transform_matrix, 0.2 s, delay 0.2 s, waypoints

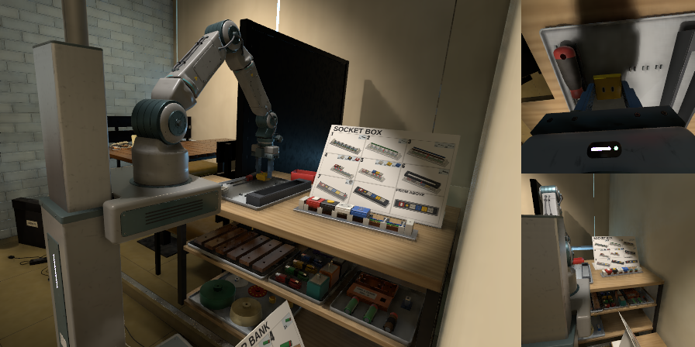R 563 56 44, 0 0 -100, 5 -100 0, 48. Base. Camera -367 -729 323, 74 64 -22, 66 -75 5
matrix: 0.999 0.055 0.001 0.563 0.055 -0.998 -0.005 0.056 0.001 0.005 -1.000 0.044; gripper: 0.048
base: 0.000 0.000 0.000

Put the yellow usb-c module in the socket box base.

matrix: 0.999 -0.045 0.003 0.557 -0.045 -0.999 -0.005 0.020 0.003 0.005 -1.000 0.089; gripper: 0.038
base: 0.000 0.000 -0.001
